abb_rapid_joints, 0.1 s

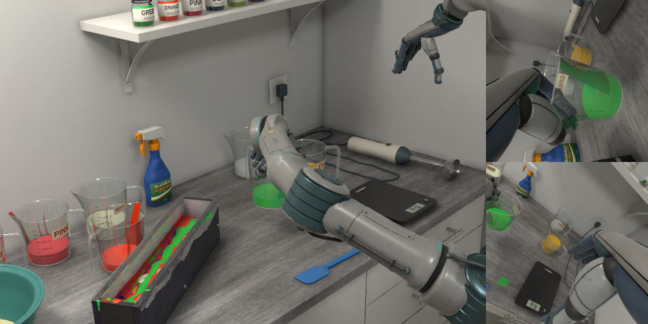R joints 166 20 30 71 -10 -81 37, 571 -164 411, 0 0 -100, 99 13 0, 93, tips 15 -10 122, 21 103 119, 4 105 123, -13 105 119, -28 101 98. L joints 122 35 56 70 -47 -39 -39, 743 157 189, 54 17 -82, -44 89 -10, 0, tips 15 -41 121, 21 -53 121, 4 -55 123, -12 -61 119, -27 -66 108. Torso joints 778. Camera -519 1003 854, 78 -49 -38, -55 -84 -4
T_ROB_R: MoveAbsJ [165.5,19.9,30.4,70.8,-10.3,-81.1,36.9], vmax, fine, tool0;
T_ROB_R: g_MoveTo 93.1;
T_ROB_R: Set_thumb [14.8,-9.7,122.0];
T_ROB_R: Set_index [21.3,103.4,119.1];
T_ROB_R: Set_middle [3.9,105.1,122.9];
T_ROB_R: Set_ring [-12.6,105.4,119.5];
T_ROB_R: Set_little [-28.4,101.5,98.4];
T_ROB_L: MoveAbsJ [122.0,34.9,56.5,70.4,-47.0,-38.9,-39.1], vmax, fine, tool0;
T_ROB_L: g_MoveTo 0.0;
T_ROB_L: Set_thumb [15.4,-40.9,120.8];
T_ROB_L: Set_index [21.2,-52.9,120.5];
T_ROB_L: Set_middle [4.0,-55.3,122.5];
T_ROB_L: Set_ring [-11.9,-61.2,118.7];
T_ROB_L: Set_little [-27.2,-65.7,107.7];
Set_torso [778.5];

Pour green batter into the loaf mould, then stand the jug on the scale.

T_ROB_R: MoveAbsJ [165.6,19.9,30.4,70.9,-10.4,-81.0,36.9], vmax, fine, tool0;
T_ROB_L: MoveAbsJ [134.2,33.6,45.5,78.1,-53.6,-36.6,-20.7], vmax, fine, tool0;
T_ROB_L: Set_thumb [20.3,-70.2,103.3];
T_ROB_L: Set_index [19.6,-35.7,112.7];
T_ROB_L: Set_middle [4.8,-45.1,117.5];
T_ROB_L: Set_ring [-11.6,-58.0,117.7];
T_ROB_L: Set_little [-27.3,-65.6,107.7];
